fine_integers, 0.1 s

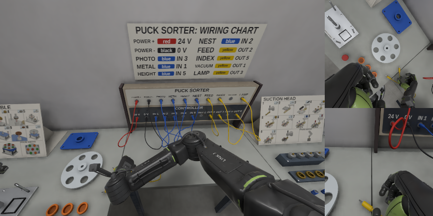R 435 98 40, 31 43 -85, 81 -58 0, 14, tips 17 26 107, 17 67 108, 6 43 75, -10 41 66, -21 40 59. L 349 298 328, -5 -87 -49, -37 -44 82, 14, tips 17 -26 107, 17 -67 107, 6 -44 74, -10 -40 66, -21 -39 60. Base. Head -17 36. Camera 106 -22 610, 77 -24 -59, -29 -96 0
43515,9847,3968,-24899,-12849,-7125,1422,1705,2598,10684,1732,6707,10819,616,4334,7455,-997,4069,6562,-2107,3953,5909,34858,29763,32803,20427,-4228,1839,1386,1700,-2647,10684,1735,-6702,10741,621,-4364,7446,-970,-4011,6580,-2139,-3917,6011,0,0,0,-2972,6267

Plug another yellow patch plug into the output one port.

43666,10129,3557,-24903,-12848,-7123,1436,1705,2584,10684,1729,6702,10821,615,4342,7473,-1000,4068,6571,-2160,3953,5911,34848,29768,32808,20423,-4229,1841,1368,1703,-2654,10684,1731,-6676,10739,630,-4372,7472,-972,-4013,6579,-2120,-3919,6025,2,14,1,-2966,6267
